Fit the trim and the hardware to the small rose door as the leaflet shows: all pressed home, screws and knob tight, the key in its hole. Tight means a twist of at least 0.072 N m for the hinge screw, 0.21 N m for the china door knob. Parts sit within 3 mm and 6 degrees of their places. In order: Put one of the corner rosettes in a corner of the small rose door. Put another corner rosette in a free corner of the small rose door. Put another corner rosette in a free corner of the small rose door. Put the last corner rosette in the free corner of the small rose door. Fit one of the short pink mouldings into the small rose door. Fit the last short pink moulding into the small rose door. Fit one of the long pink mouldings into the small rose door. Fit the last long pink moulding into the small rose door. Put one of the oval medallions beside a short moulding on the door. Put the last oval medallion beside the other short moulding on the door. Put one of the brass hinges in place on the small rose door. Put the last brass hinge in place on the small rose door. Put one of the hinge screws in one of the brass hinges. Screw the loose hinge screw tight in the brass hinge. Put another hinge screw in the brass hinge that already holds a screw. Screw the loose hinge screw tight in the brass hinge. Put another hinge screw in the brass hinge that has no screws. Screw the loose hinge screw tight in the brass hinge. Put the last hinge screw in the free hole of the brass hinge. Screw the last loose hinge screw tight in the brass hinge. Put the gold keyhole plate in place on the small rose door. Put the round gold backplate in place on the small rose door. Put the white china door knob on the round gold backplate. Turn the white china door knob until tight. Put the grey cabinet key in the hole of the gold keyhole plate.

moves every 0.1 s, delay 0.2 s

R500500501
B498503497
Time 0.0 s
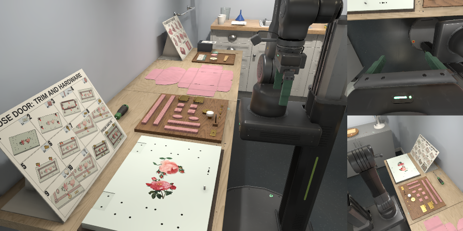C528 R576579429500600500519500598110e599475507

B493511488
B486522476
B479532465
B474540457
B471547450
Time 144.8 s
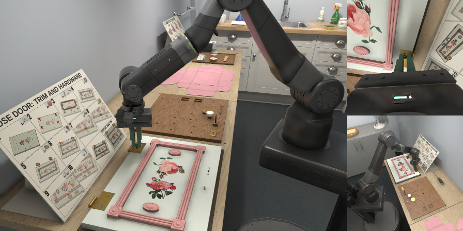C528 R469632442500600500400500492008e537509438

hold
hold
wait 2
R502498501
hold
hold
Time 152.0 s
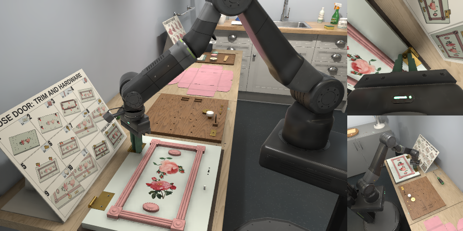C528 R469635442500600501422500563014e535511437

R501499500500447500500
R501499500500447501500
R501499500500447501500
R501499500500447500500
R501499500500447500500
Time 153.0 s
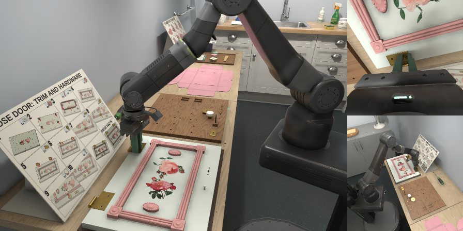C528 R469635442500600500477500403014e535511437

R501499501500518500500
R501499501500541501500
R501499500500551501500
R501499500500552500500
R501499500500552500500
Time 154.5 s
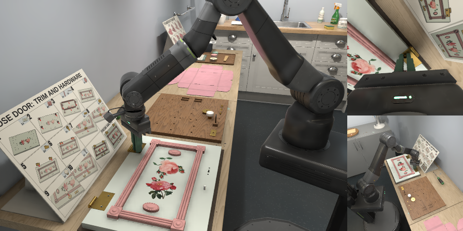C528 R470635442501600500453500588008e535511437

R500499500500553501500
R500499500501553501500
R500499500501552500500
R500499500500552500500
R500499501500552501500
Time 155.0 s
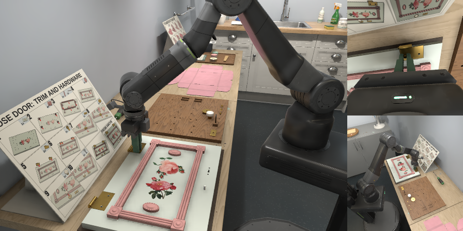C528 R470635442501600500550499587008e535512437

R500499501500552501500
R501499501500553501500
R501499501501553501500
R501499501501552500500
R501499501500552500500
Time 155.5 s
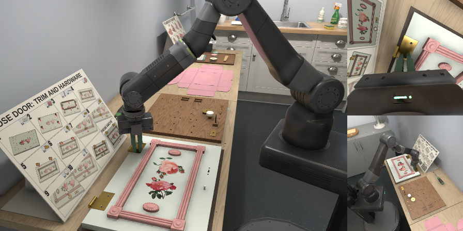C528 R469635442501600500600499504008e535511437

R501499501500552501500
R501499501500552500500
R501499501500550500514
R501499501501533500506
R501499500501515500500
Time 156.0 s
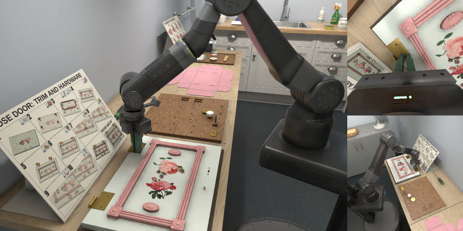C528 R469635442500600499558499419008e535511438

R501499500
hold
hold
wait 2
R502499500500478500500
R502499500500456500500
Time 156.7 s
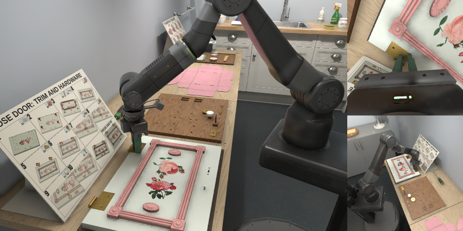C528 R469635442501600500547500412014e535511437

R501499500499448500500
R501499500499447500500
R501499501500448500500
R501499500500448501500
R501499500500448500500
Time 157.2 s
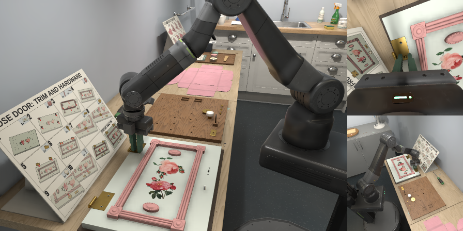C528 R469635442501600500597499476014e535511437

R502499500500447500500
R501499500500447500500
R501499501500448500500
R501499500500448500500
R501499500500448500500
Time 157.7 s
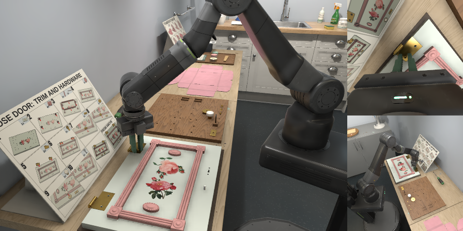C528 R469635442500600500572500569014e535511437

R501499500500448500500
R501499501500447500500
R502499501500447500500
R502499500500448500500
R501499500500448500500
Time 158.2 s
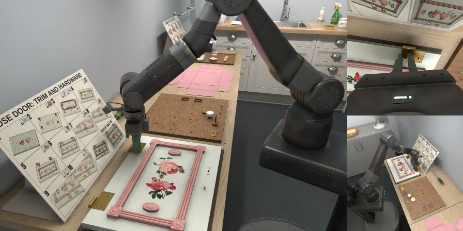C528 R469635442500600500479500598014e535511437

R501499500500448500500
R501499500500448500500
R501499500500447500500
R501499500500447500500
R501499500500448500500
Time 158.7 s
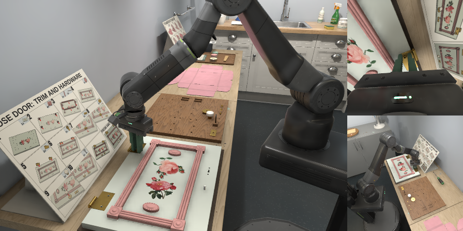C528 R469635442500600500406500535014e535511437

R502499500500448500500
R502499500500447500500
R501499500500447500500
R501499500500448500500
R501499501499448500500
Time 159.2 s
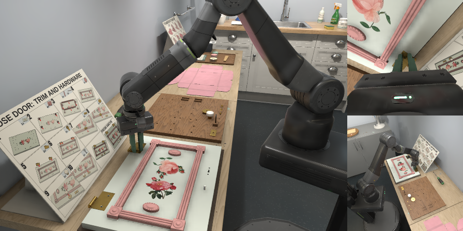C528 R469635442500600500421500439014e535511437

R501499501499451500486
R501499500500467501500
R501499500500489501500
R502499500500518500500
R502499500500541500500
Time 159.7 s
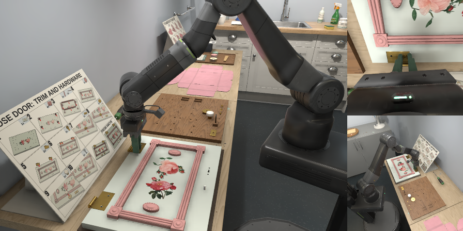C528 R469635442500600500488500401008e535511437

R502499500500551500500
R502499500500553500500
R501499500500553500500
R501499500500553500500
R501499500500552500500
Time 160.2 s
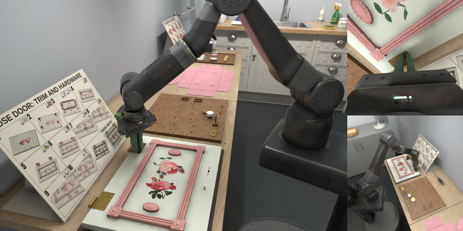C528 R469635442500600500419500441008e535511437

R501499499500552500500
R501499499500553500500
R501499499500553500500
R501499500500553500500
R500499500500553500500
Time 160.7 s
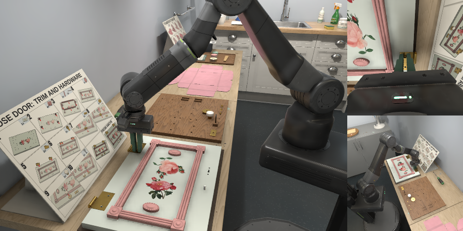C528 R469636442500600501407500538008e535511437

R500499500500553500500
R500499500500552501500
R500499500500552501500
R500499500500553501500
R500499500500553501500
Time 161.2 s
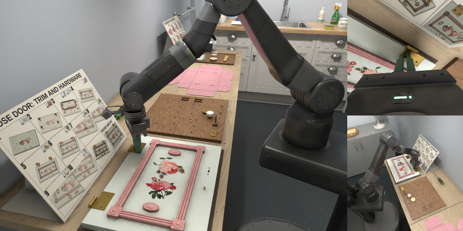C528 R470636442501600501483500598008e535512437

R500499500500553501500
R500499500500553501500
R500499501500552500500
R500499501500552500500
R500499501501553501500
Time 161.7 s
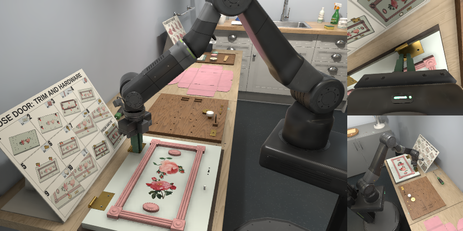C528 R470636442501600500575499566008e535512437

R501499501501553501500
R501499501500553500500
R501499501500553500500
R501499501501553500500
R501499501501553500500
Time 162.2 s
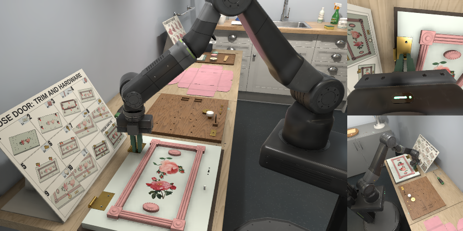C528 R469636442501600499596499471008e535512437

R501499501501549500514
R501499501500533501506
R501499501500515501500
R502499500500505500500
hold
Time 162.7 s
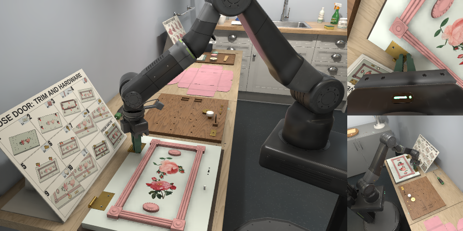C528 R469636442500600499545499411022e535511438

hold
hold
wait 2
R501499500500477500500
R501499500500455500500
R501499500500448500500
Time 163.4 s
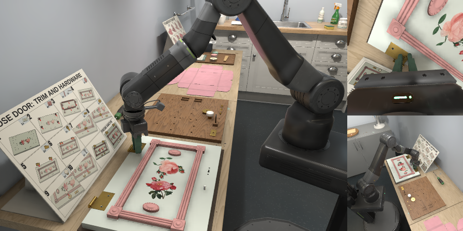C528 R469636442500600500548499412014e535511437

R501499501500447500500
R501499501500447500500
R501499500500448500500
R502499500499448500500
R502499500499447500500
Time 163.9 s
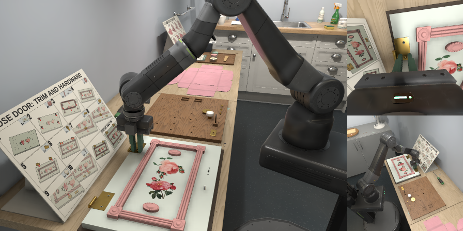C528 R469636442501600500600499493014e535512437

R501499500500447500500
R501499500500447500500
R501499500500447500500
R501499501500447500500
R501499500500448500500
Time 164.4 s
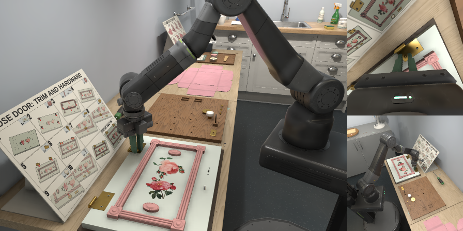C528 R469636442501600500558499581014e535512437

R501499500499448500500
R502499500499447500500
R501499501500447500500
R501499500500447500500
R501499500500447500500
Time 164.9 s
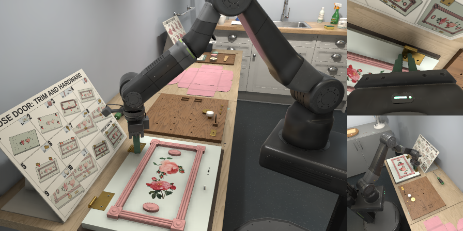C528 R469636442501600500462500592014e535511437

R501499500500448501500
R502499500500448501500
R502499500500447500500
R501499500500447500500
R501499500500447500500
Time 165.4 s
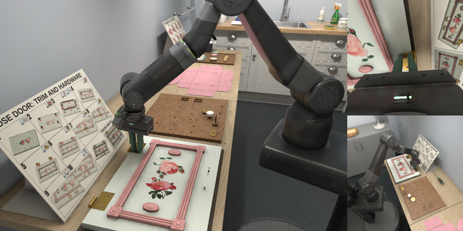C528 R469636442500600500401500516014e535511437

R501499501500447500500
R501499500500448500500
R501499500500448500500
R501499500500447500500
R501499501499450500486
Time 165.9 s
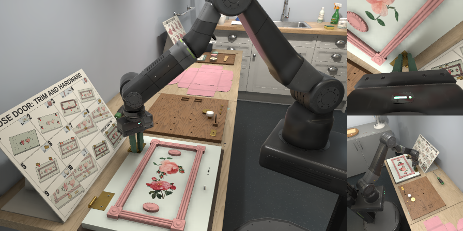C528 R469636442500600500434500425014e535511437

R502499500499467500500
R502499500500489500500
R501499500500518500500
R501499500500542500500
R501499500500551501500
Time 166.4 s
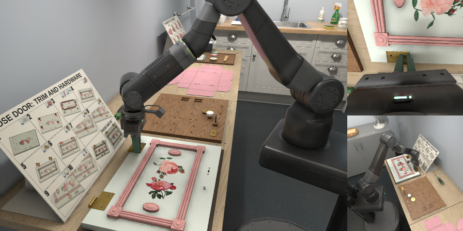C528 R469636442501600500483500401008e535511437

R501499500500552501500
R501499500500553500500
R501499500500553500500
R501499500500553500500
R501499500500553500500
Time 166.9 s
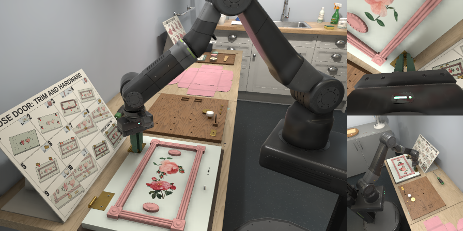C528 R469636442500600500409500459008e535511437

R501499500500553500500
R501499500500553500500
R501499500500553500500
R501499500500553500500
R501499500500552500500
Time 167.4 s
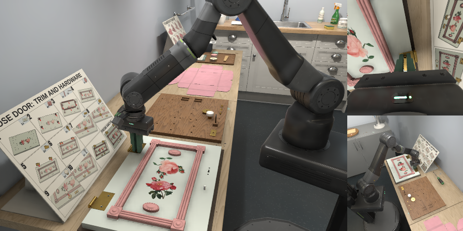C528 R469636442500600500417500556008e535511437

R500499500500552500500
R500498500500553500500
R500498500500553501500
R500498500500553501500
R500498500500553500500
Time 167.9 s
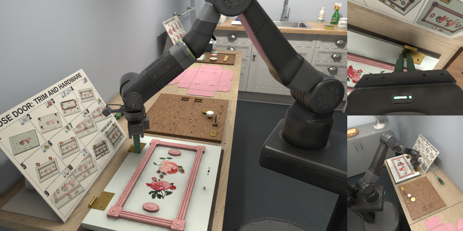C528 R470636442501600500504500600008e535512437

R500498500500553500500
R500498500501553501500
R501498500501553501500
R501498500500553501500
R501498501500553501500
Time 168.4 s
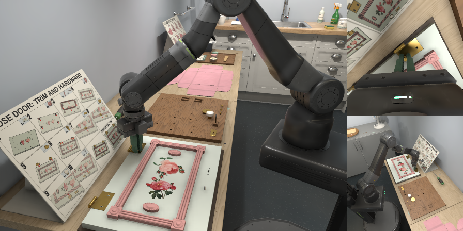C528 R469636442501600500587499549008e535512437

R501498501500553500500
R501498501500553500500
R501498500500552501500
R501498500501552501500
R501498500501550500514
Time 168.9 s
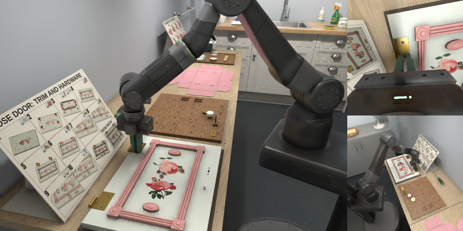C528 R469636442501600500587499451008e535511437

R501498500500534500506
R501498500500515500500
R501498500500505500500
hold
hold
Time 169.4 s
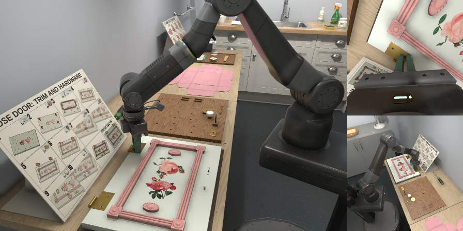C528 R469636442501600500542500409014e535511437

hold
hold
R502499501500477500500
R502499501500454500500
R501499500500448501500
R501499500499447500500
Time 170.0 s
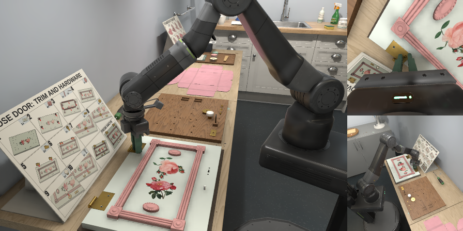C528 R469636442501600500570500429014e535511437

R501499500499447500500
R501499500500447500500
R502499500500447500500
R501499500500447500500
R501499501500447500500
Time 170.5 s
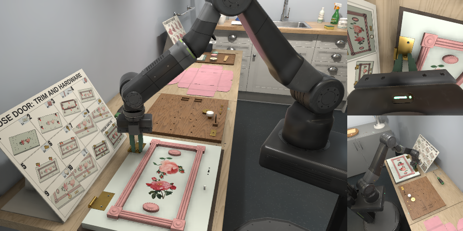C528 R469636442501600500597499522014e535511437

R501499500500447500500
R501499500500447500500
R501499500500447500500
R502499500500447500500
R502499500500448500500
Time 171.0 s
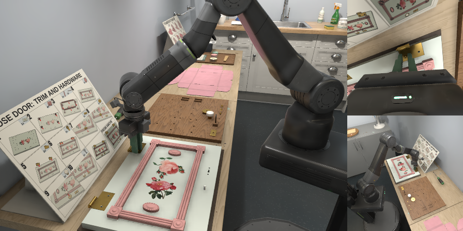C528 R469636442500600501532499595014e535511437

R501499500500448500500
R501499501500447500500
R501499501500447500500
R501499500500447500500
R501499500500447500500
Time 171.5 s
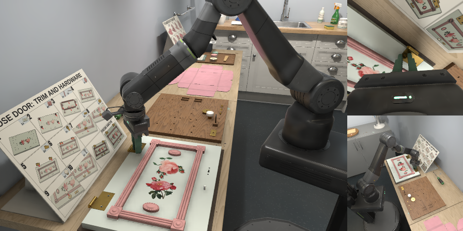C528 R469636442500600500436500577014e535511437

R501499500500447500500
R501499500500447500500
R501499500500447500500
R502499500500447500500
R502499500500447500500
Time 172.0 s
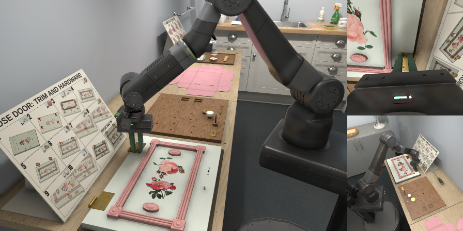C528 R469636442500600500401500486014e535511437

R501499500500447500500
R501499500499447500500
R501499501499447500500
R501499501500451500486
R501499500500467500500
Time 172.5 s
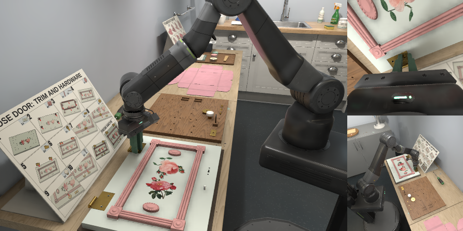C528 R469636442500600500461500408014e535511437

R501499500500488500500
R502499500500518501500
R502499500500542501500
R502499500500551500500
R502499500500553500500
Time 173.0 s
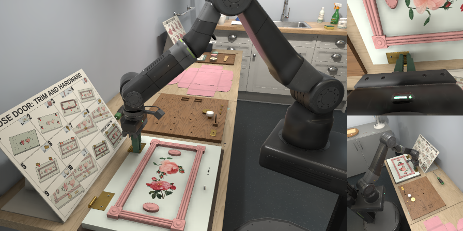C528 R469636442500600500459500409008e535511437

R501499500500554500500
R501499500500553500500
R501499499500553500500
R501499499500553500500
R501499499500553500500
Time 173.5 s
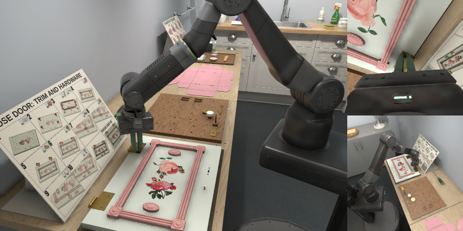C528 R469636442500600500401500488008e535511437

R501499499500553500500
R501499499500553500500
R500499500500552500500
R500499500500552501500
R500499500500553501500
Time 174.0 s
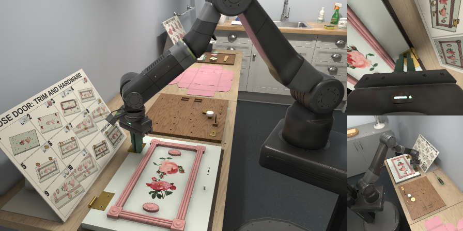C528 R470636442501600501437500578008e535512437

R500499500500553501500
R500499500500553501500
R500499500500553501500
R500499500500553501500
R500499500500553501500
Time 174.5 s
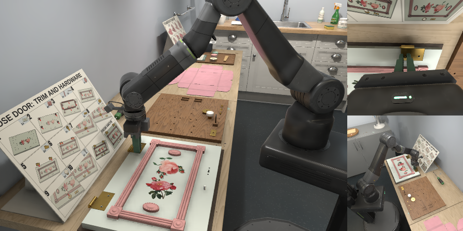C528 R470636442501600500533499594008e535512437

R500499500500553501500
R500499501500553500500
R500499501500553500500
R501499501501553501500
R501499501501552501500
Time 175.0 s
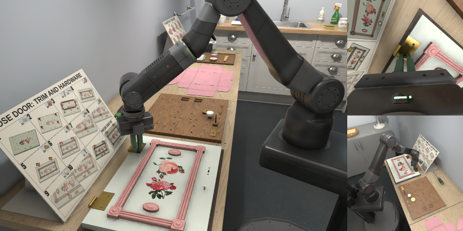C528 R469636442501600500598499521008e535512437

R501499501500552500500
R501499501500553500500
R501499501501553500500
R501499501501550500515
R501499501500533500506
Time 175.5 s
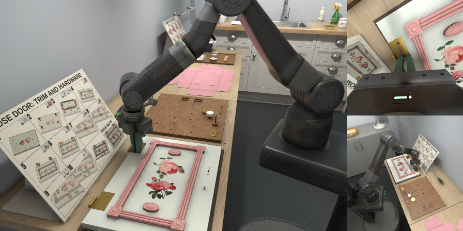C528 R469636442501600500569499428008e535512437

R501499500500515501500
hold
R502499500500501500500
hold
hold
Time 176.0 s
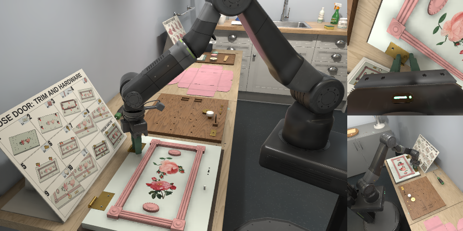C528 R469636442500600499543499409014e535511437

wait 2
R501499500500477500500
R501499500500455500500
R501499501500448500500
R501499501500447500500
R502499500500447500500
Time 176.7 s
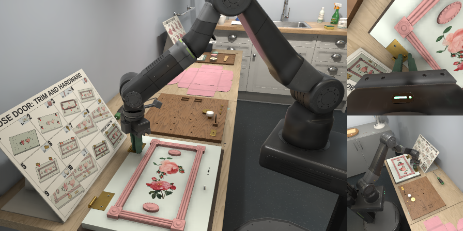C528 R469636442501600500577499436014e535512437

R502499500500447500500
R501499500499448500500
R501499500499448500500
R501499500500447500500
R501499500500447501500
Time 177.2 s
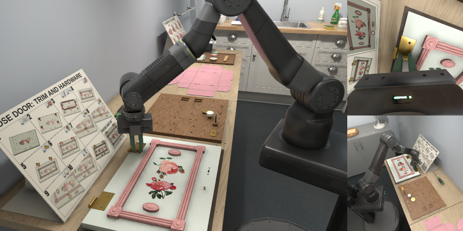C528 R469636442501600500595499532014e535512437

R501499500500447500500
R502499501500447500500
R501499500500447500500
R501499500500448500500
R501499500500448500500
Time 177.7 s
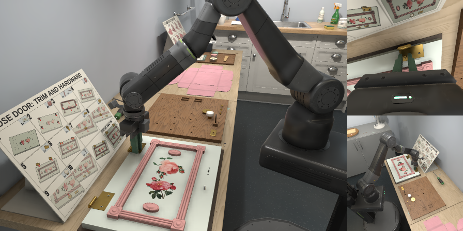C528 R469636442500600500522500598014e535511437

R501499501500447500500
R501499501500447500500
R501499500500447500500
R502499500500447500500
R502499500500447500500
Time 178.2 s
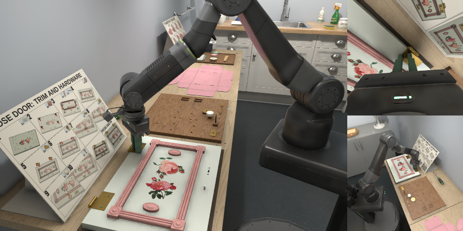C528 R469636442500600500429500570014e535511437

R501499500500447500500
R501499500500448500500
R501499500500448500500
R501499500500447500500
R501499500499447500500
